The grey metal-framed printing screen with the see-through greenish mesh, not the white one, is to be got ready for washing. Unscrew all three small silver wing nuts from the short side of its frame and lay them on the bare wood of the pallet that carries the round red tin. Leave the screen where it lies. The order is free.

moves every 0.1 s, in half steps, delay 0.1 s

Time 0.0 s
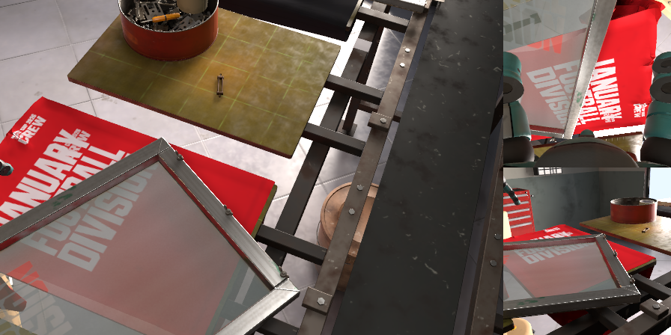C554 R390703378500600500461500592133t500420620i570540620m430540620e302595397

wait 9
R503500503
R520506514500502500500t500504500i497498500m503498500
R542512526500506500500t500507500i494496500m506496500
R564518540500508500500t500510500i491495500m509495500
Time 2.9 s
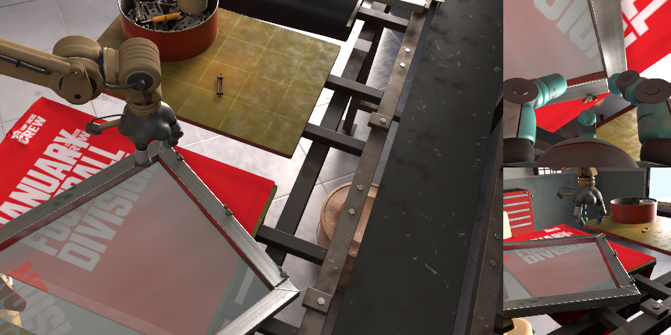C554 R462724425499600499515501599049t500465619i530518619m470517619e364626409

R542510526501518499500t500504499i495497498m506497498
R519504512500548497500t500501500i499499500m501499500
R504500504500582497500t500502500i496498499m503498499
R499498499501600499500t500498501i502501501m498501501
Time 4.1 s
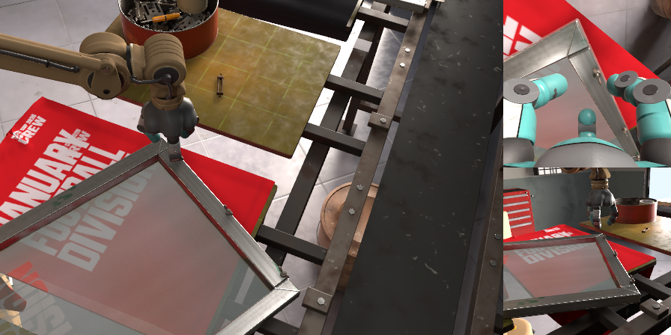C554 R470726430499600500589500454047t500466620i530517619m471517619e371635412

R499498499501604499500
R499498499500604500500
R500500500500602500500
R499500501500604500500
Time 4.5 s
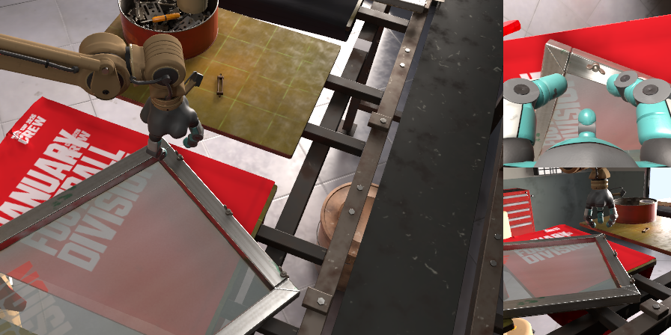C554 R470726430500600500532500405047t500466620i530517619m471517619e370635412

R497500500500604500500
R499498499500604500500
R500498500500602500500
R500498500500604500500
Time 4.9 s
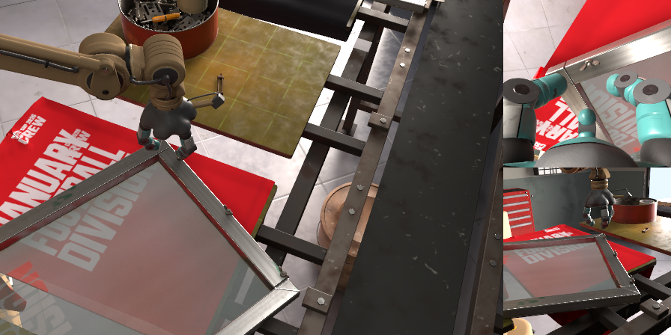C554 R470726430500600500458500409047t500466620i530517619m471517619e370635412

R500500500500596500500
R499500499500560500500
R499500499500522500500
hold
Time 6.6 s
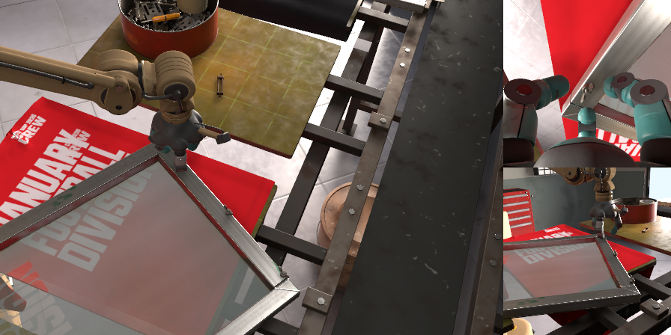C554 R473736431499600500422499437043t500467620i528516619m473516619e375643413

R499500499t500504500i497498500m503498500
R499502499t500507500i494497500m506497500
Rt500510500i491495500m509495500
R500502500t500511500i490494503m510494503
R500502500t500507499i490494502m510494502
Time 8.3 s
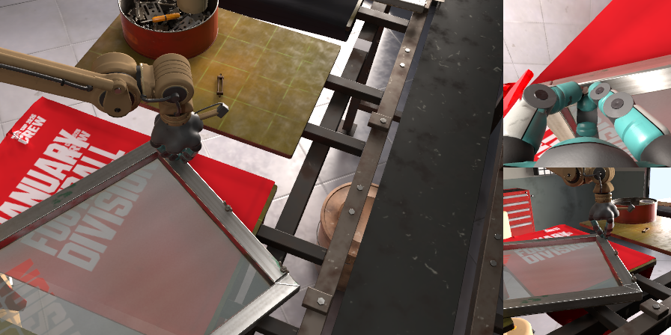C554 R473737431501600500512500401004t500483617i510506620m492504618e375643413

R499500499500390500500t500504498i495497496m504498497
R497500497500392500500t500505497i493496495m505497496
R499498496500392500500
R500498497500390500500
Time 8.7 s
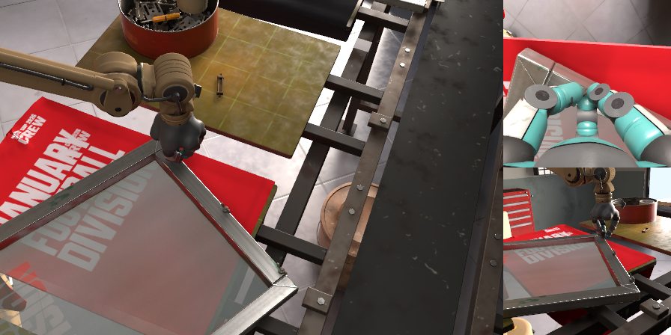C554 R473737431500600500579500439003t500484617i509505619m492505618e375643413

R500500497500390500500t500504498
R499500499500390500500
R499500499499390499500
R500500497499392499500
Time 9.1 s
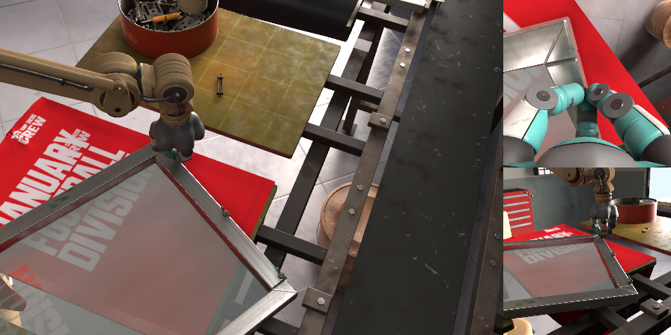C554 R473737431500600500600500505002t500485617i509505619m492505618e375643413

R501500499499392501500
R501500499499390501500t500501500i497499498m502499499
R500500500500390500500t500499501i500500499m499501501
R500500500500390500500
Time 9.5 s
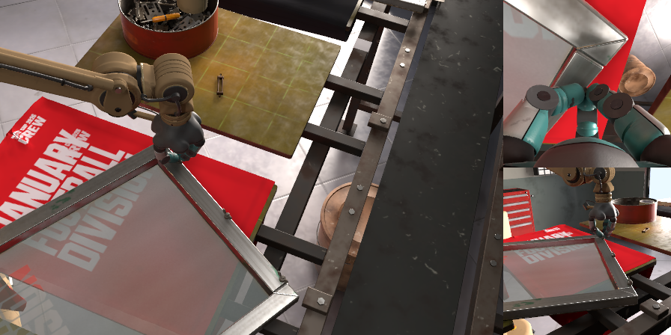C554 R473737430500600500558500581003t500485617i509505619m492505619e375643413

R500502500500390500500t500501500i498499499m501499500
R501502501500390500500t500502499m502499499
R501502501500392500500
R501502501500392500500t500502498i496498498m503498498
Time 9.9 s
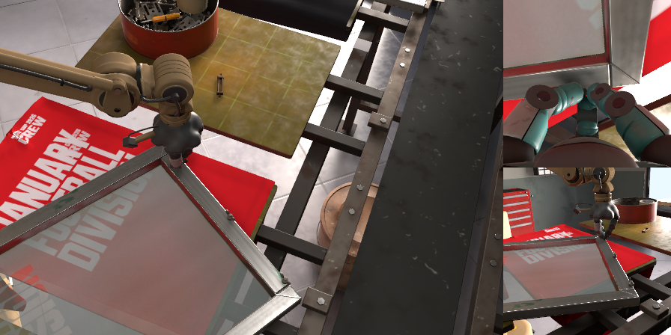C554 R473737430500600500482500598004t500484618i510506620m491505620e375643413

R500502503500390500500t500503498
R500502503499390499500m504498498
R501502504499390499500t500504498i495497497m504497497
R500502503500390500500t500506498i493496496m506496496
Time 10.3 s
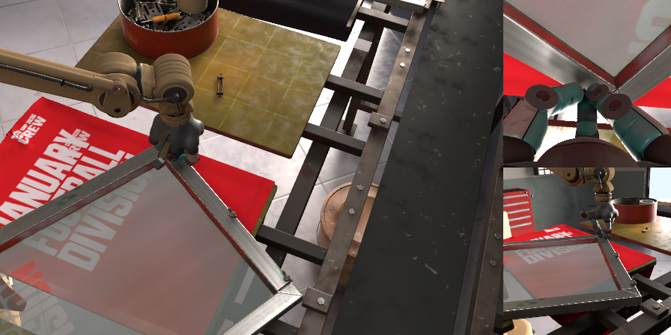C554 R473737430501600500417501556003t500484617i509505620m491505619e375643413

R500500503500398500500t500504499i496497497m503498498
R500502503500434500500t500501501i499500500m498501501
Rt500498502i503502502m494503504
hold
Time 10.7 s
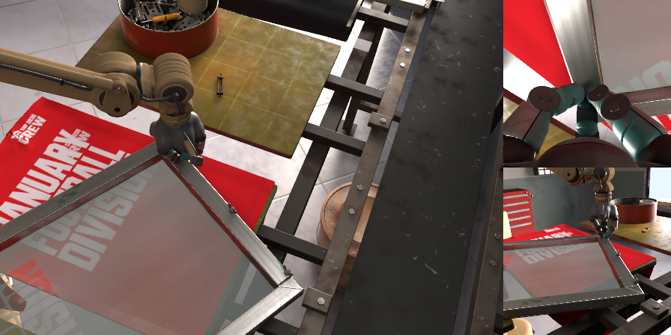C554 R473736430501600500400501500002t500485618i510506620m493504618e375643413

Rt500498501
Rt500499500m497502501
Rt500500499i499500500m501500500
R500502503501500501500
Ri501500499
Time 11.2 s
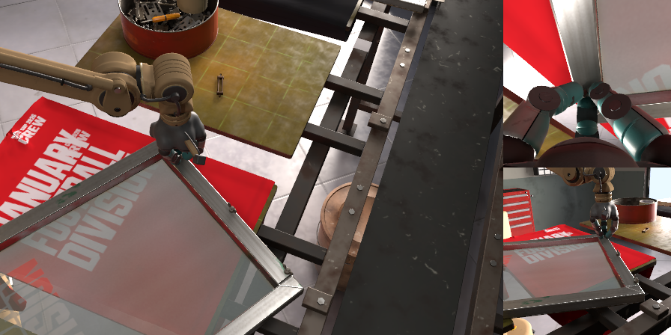C554 R473737430501600500400501500006t500484619i512507621m491505620e375643413

Rt500499500i502501496
Rt500498500i505503498m499500500
R499502504500508500500t500496501i506503498m498501502
R500502503500546500500t500491501i510506499m493504503
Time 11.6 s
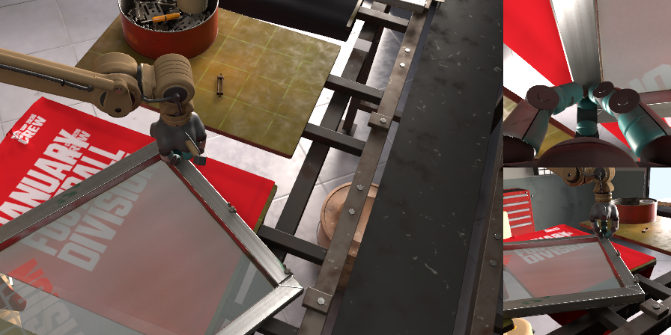C554 R473737430500600500400500500008t500483618i513508618m490505620e375643413

R499500501500586500500t500486501i511506501m485508500
R499500499501606501500t500484500i513507501m483510496
R499500499501610501500t500489500i512507502m478512492
R500500500499610501500t500496500i508504501m485509497
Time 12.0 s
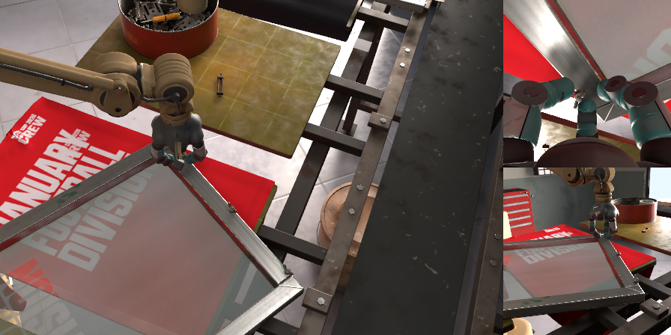C554 R473737431500600501418500558033t500469619i524514618m481511619e375643413

R500498500499608501500i504502501m492504501
R500498500500608500500i500500501m499501503
R500498500500610500500m502499502
R500500500500610500500
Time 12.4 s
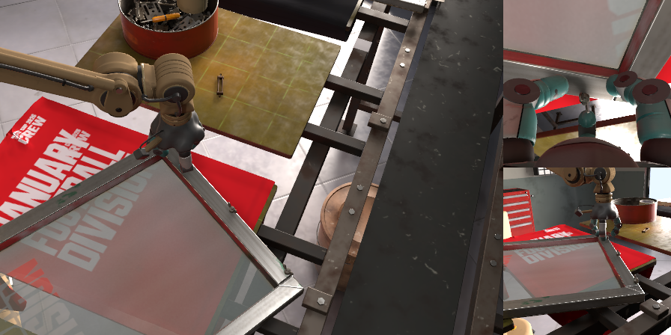C554 R473737431500600500475500597047t500467619i529517620m469518619e375643413

R500500500500610500500
R499500499500610500500
R499498499500610500500
R500498500501608501500
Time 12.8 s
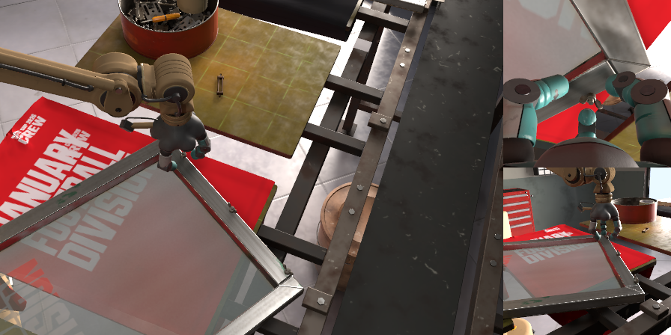C554 R473737431500600500561500579045t500467619i528516620m471517619e375643413

R500498500501608501500
R500500500500610500500
R499500499500610500500
R497500500500610500500
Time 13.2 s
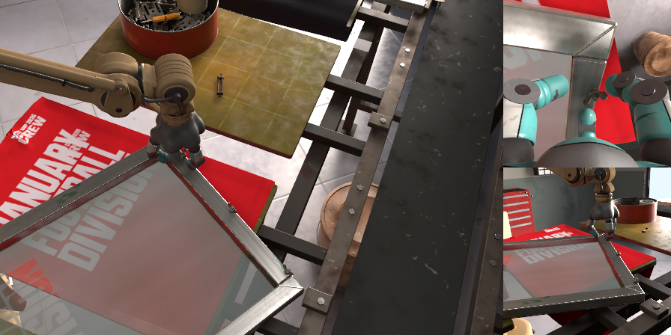C554 R473737431500600500599500511045t500467619i528516620m471517619e375643413

R500498500500610500500
R500498500500608500500i500500499
R500498500500610500500
R499500499500610500500
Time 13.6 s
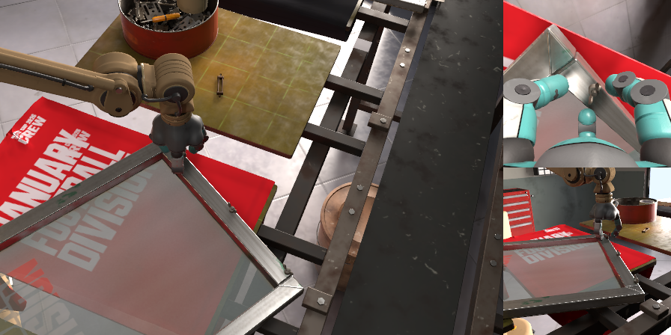C554 R473737431500600500577500436045t500467619i528516620m471517619e375643413

R499500499500610500500
R500500500500608500500
R500498500500610500500
R499498501500610500500
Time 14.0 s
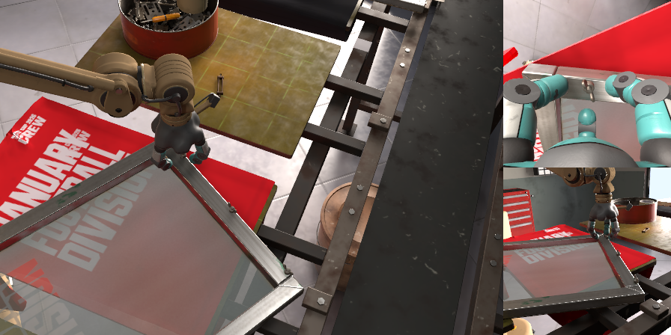C554 R473737431500600500507500400045t500467619i528516619m471517619e376644413

R497498500500602500500
R499500499500564500500
R500500500500524500500
hold
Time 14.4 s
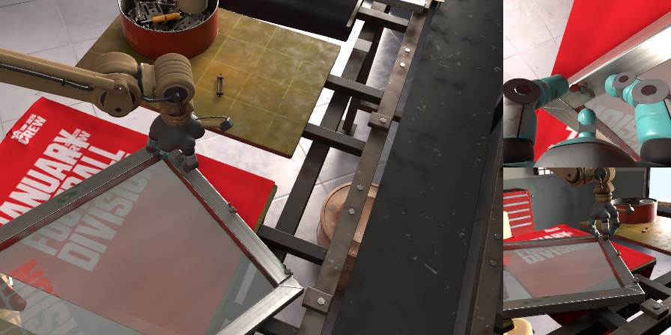C554 R473737431500600500450500413045t500467619i528516619m471517619e375643413

hold
R500498500500506500500i499500500m501500500
R503498500500514500500t500504500i496498500m504498500
R503500500500518500500t500508500i493496500m507496500
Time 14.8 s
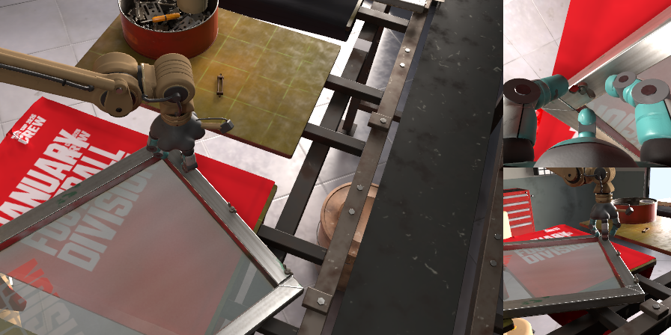C554 R473737431500600500447500415044t500467619i528516619m472516619e376644413

R501500501500520500500t500511500i491495500m509495500
R501498501500520500500t500503500i489494503m511494503
R501498501500518500500
R503500500500518500500t500502497i498499496m502499496
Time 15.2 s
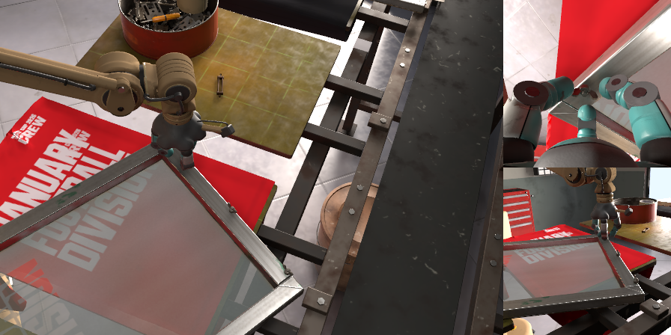C554 R474737431500600500435500424029t500473620i521512622m479512622e376644413

R503500500500518500500t500505496i496498491m504497491
R503500503499518499500t500512495i491495489m509495489
R501498501499516499500t500508499i496497496m504498497
R494498497500496500500t500504501i498499500m501500501
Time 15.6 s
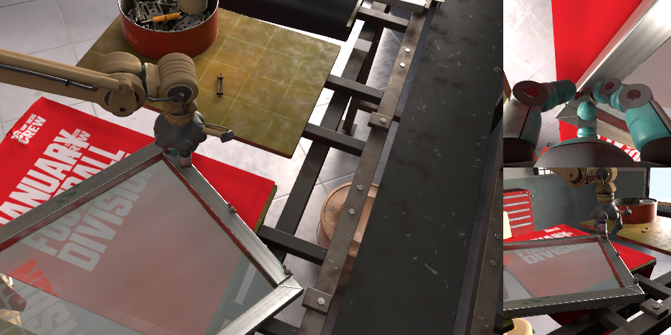C554 R475737431500600500426500433015t500479616i515509616m487508614e376645413

R487498493500470500500t500501500i499499500m499500501
R490498493500436500500t500499501i502501502m497502502
R494498497500410500500t500501500i501500501m499501501
R499498499500396500500i499500500m500500501
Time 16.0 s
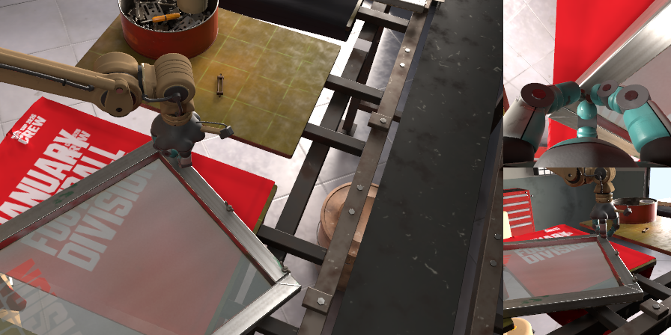C554 R473737431500600500450500413014t500481618i514508616m486508616e375643413

R499500499500394500500t500503499i498499499m502499499
R499500499500394500500t500504498i496498498m504498498
R499498499500394500500i498499499m502499499
R499498499500394500500t500501499i501500500m500500501
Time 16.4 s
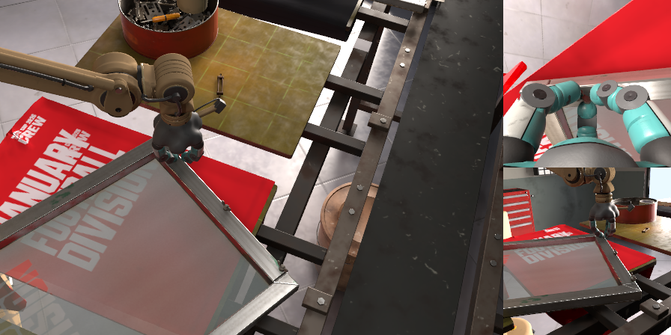C554 R473737431500600500525500403011t500481618i512507615m487507616e375643413

R499498499500394500500i501501501
R499498499500394500500m499500500
R500498497499394501500t500501500
R500498497499394501500t500502499m501500499
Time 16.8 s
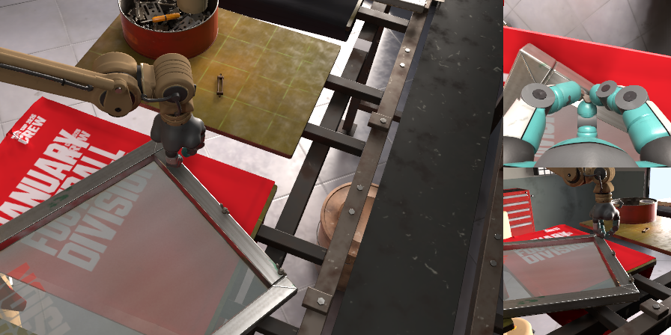C554 R473737431500600500586500449012t500481618i513507616m487508617e375643413

R499498499500394500500t500502500
R499498499500394500500
R499498499500394500500t500502499i499499499
R500500500500394500500t500503499i498499499m502499499
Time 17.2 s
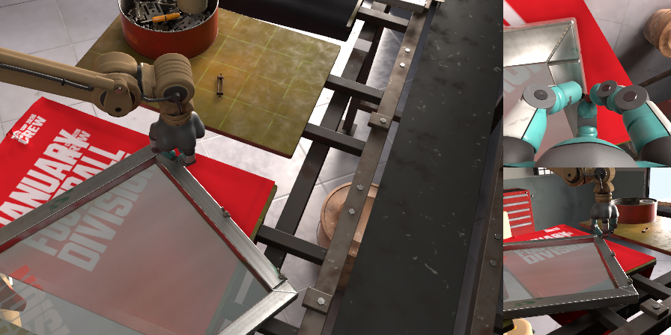C554 R473737431500600500597500524011t500482618i513507616m487507616e375643413

R500500500500394500500t500503498i497498498m503498498
R500498500500394500500t500503498i497498498
R500498500500394500500t500504498i497498498m504498498
R501498501500394500500i497498498
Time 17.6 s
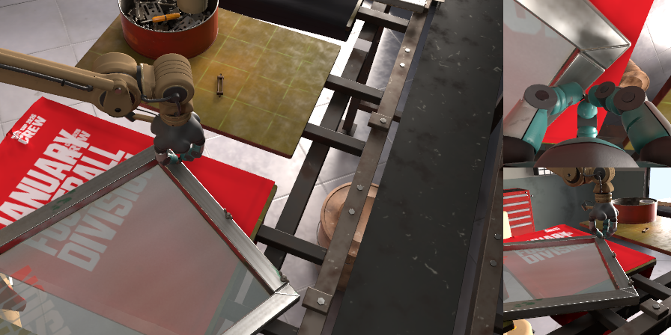C554 R473737430500600500553500585007t500483617i510506615m488507615e375643413

R501498501500394500500t500504497m504498497
R501500501500394500500i497498499
R499500501500392500500m504498497
R499500501500394500500t500503499
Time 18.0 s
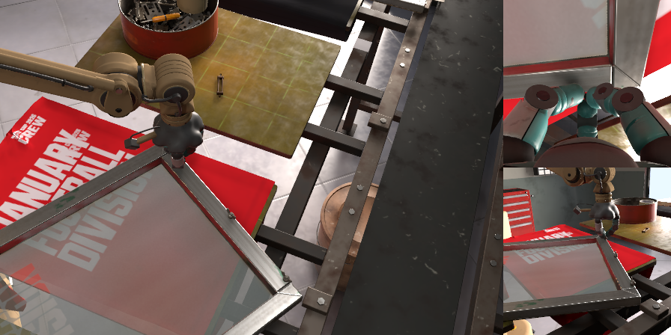C554 R473737430500600500478500597004t500485616i509505614m489506615e375643413

R500500503500394500500t500502499
R500500503500394500500i498499499
R500500503500394500500
R500500503501392499500
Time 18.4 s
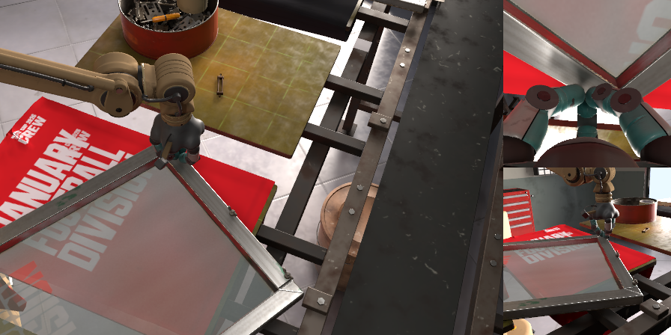C554 R473737430499600500416500554004t500486616i509505615m489507616e375643413

R500500503501400499500
R499500501500438500500
R499500501500476500500
hold
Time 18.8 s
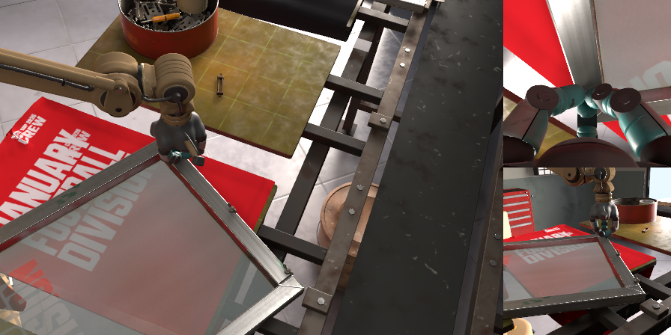C554 R473737430500600500400500500004t500486616i508505615m489507616e375643413

hold
Rt500501500m503498498
Ri499500500m501499499
Rt500499500i501500499m499500500
Ri501501499
Rt500498500i502501499m499501500
Rt500498500i502501500m499501500
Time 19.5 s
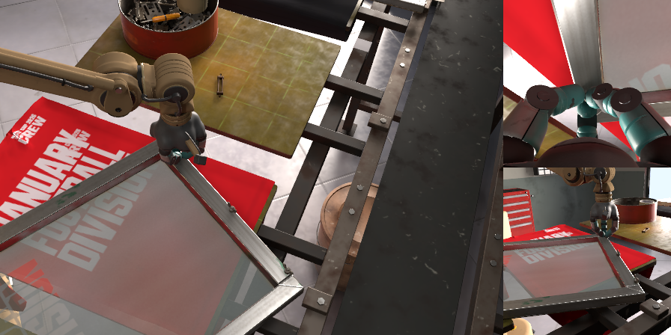C554 R473737430500600500400500499005t500485616i509505614m488507616e375643413

Rt500496500i504502500m497502500
Rt500490502i509505503m492504502
R501500501t500482503i514508504m488507503
Rt500480503i514508505m487507503
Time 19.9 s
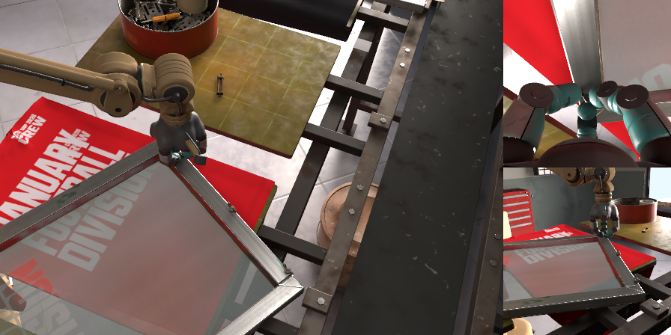C554 R473737431500600500400500499021t500477617i516509616m482510617e375643413

Rt500487502i511507503
Rt500496501i508504502m493504501
Rt500502501m496502501
hold
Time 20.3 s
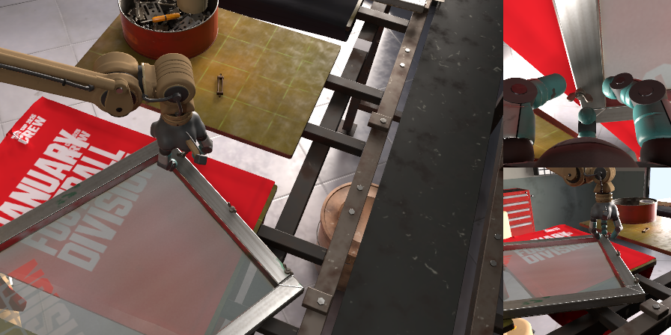C554 R473737431500600500400500499044t500465619i527515619m473516619e375644413

hold
R499500501
R499500501499508499500
R500500500499544499500
R500498500500584500500
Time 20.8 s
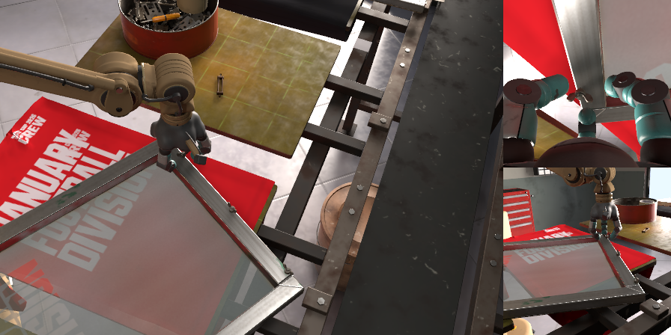C554 R473737431500600500400500505044t500467620i528516619m472516619e375643413

R499498499500606500500
R499500499500610500500
R500500500500610500500
R500498500500610500500
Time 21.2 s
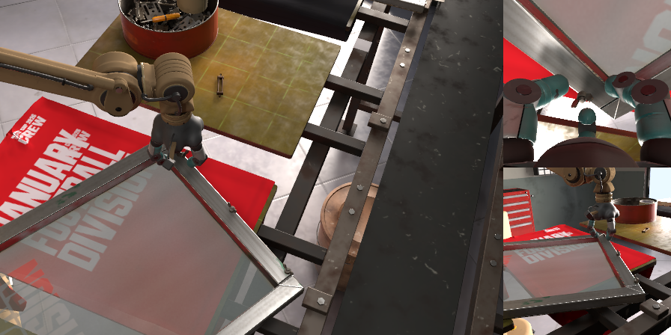C554 R473737431500600500431500572044t500467620i528516619m472516619e375643413

R500498500500610500500
R499500501500608500500
R500500500501608499500
R500500500501610499500
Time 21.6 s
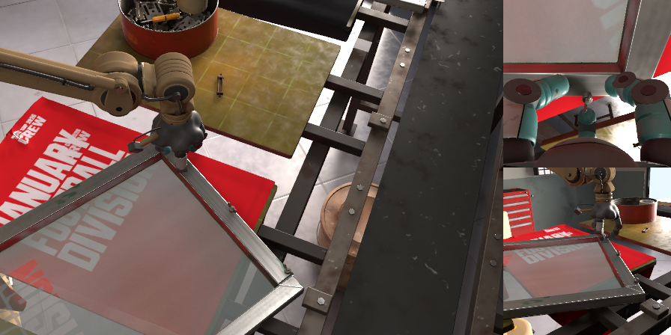C554 R473737431500600500504500600044t500467620i528516619m472516619e375643413

R499498499500610500500
R499498499500610500500
R500498500500610500500
R500500500500610500500
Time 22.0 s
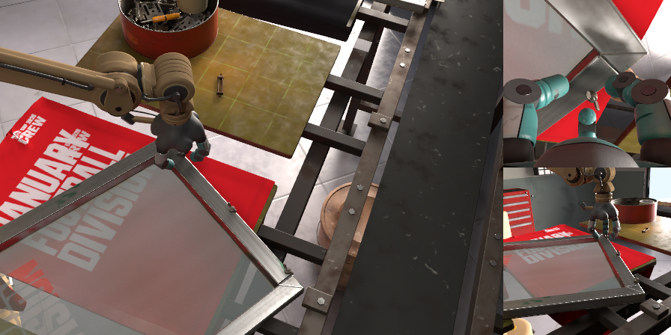C554 R473737431500600499575500566044t500467620i528516619m472516619e375643413

R500500500500608500500
R500500500501608499500
R499498499501610499500
R499498499500610500500
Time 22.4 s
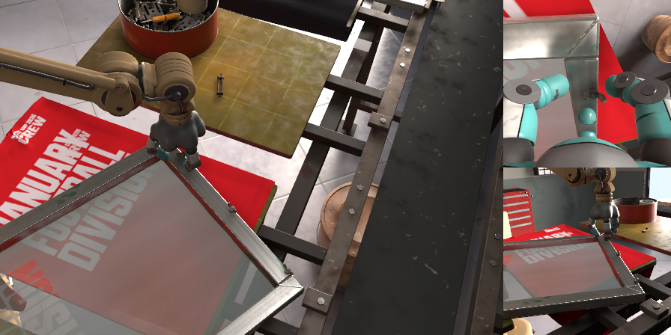C554 R473737431500600500600500492044t500467620i528516619m472516619e375643413

R499498499500610500500
R500500500501610499500
R500500500501608499500
R500498500500610500500
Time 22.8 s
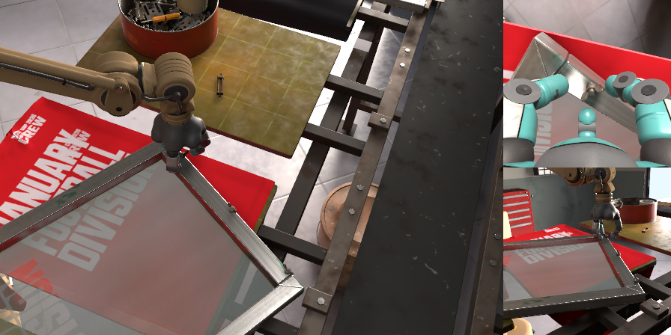C554 R473737431500600500563500422044t500467620i528516619m472516619e375643413

R499498501500610500500
R497500500500610500500
R499500499500610500500
R500498500500602500500
